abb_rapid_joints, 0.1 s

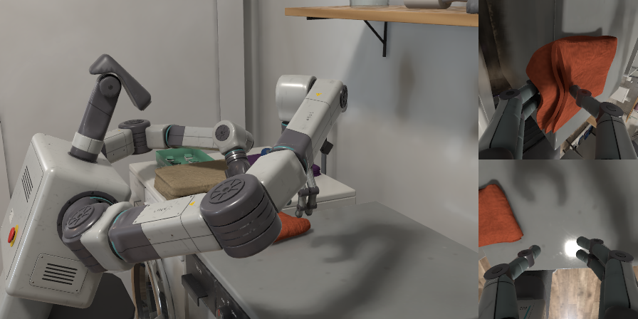R joints 146 58 -96 97 -70 109 -48, 560 -269 142, 0 0 -100, 0 -100 0, 55, tips 0 -36 145, 12 36 146, -12 36 147. L joints 115 48 -87 103 -63 60 -41, 588 16 17, 1 -66 -76, 0 -76 66, 27, tips 0 26 146, 12 -19 147, -12 -18 147. Torso joints 63. Camera -7 -1327 578, 37 89 -27, 92 -39 -2
T_ROB_R: MoveAbsJ [146.0,57.6,-95.6,97.1,-69.8,109.2,-47.8], vmax, fine, tool0;
T_ROB_R: g_MoveTo 55.1;
T_ROB_R: Set_thumb [0.0,-36.4,145.5];
T_ROB_R: Set_index [11.5,35.9,146.2];
T_ROB_R: Set_middle [-11.5,35.8,147.1];
T_ROB_L: MoveAbsJ [115.0,48.0,-87.1,103.1,-63.3,60.2,-40.5], vmax, fine, tool0;
T_ROB_L: g_MoveTo 27.2;
T_ROB_L: Set_thumb [0.0,26.0,146.4];
T_ROB_L: Set_index [11.5,-18.5,147.2];
T_ROB_L: Set_middle [-11.5,-18.1,146.8];
Set_torso [63.0];

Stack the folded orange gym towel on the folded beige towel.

T_ROB_R: g_MoveTo 54.8;
T_ROB_R: Set_thumb [0.0,-36.1,145.4];
T_ROB_R: Set_middle [-11.5,35.8,147.4];
T_ROB_L: MoveAbsJ [114.8,48.2,-86.9,103.2,-63.1,60.0,-40.7], vmax, fine, tool0;
T_ROB_L: g_MoveTo 15.6;
T_ROB_L: Set_thumb [0.0,18.5,145.4];
T_ROB_L: Set_index [11.5,-12.0,146.2];
T_ROB_L: Set_middle [-11.5,-12.6,146.8];
